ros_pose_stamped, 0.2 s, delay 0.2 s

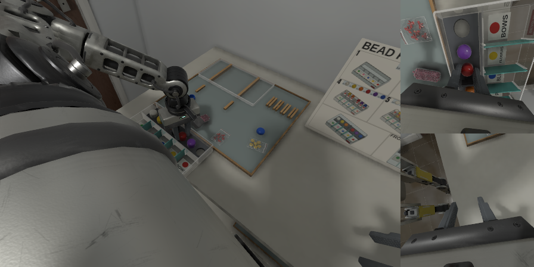R 350 -111 944, -4 50 -87, 100 8 0, 48. L 289 390 833, 0 -1 -100, -97 22 0, 28. Base. Head 50 53. Camera 88 57 1341, 39 46 -80, 77 -64 0
right_pose: {position: {x: 0.3504, y: -0.1113, z: 0.9442}, orientation: {x: -0.654, y: -0.711, z: -0.176, w: 0.190}}
right_gripper: {position: 0.0475}
left_pose: {position: {x: 0.2888, y: 0.3898, z: 0.8332}, orientation: {x: 0.623, y: -0.782, z: 0.003, w: 0.001}}
left_gripper: {position: 0.0276}
base: {forward: 0.0000, left: 0.0000, turn_left: 0.000}
head: {pan: 0.873, tilt: 0.921}

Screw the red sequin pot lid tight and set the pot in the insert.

right_pose: {position: {x: 0.3504, y: -0.1113, z: 0.9441}, orientation: {x: -0.654, y: -0.711, z: -0.176, w: 0.190}}
left_pose: {position: {x: 0.2888, y: 0.3898, z: 0.8302}, orientation: {x: 0.623, y: -0.783, z: 0.003, w: 0.000}}
left_gripper: {position: 0.0386}
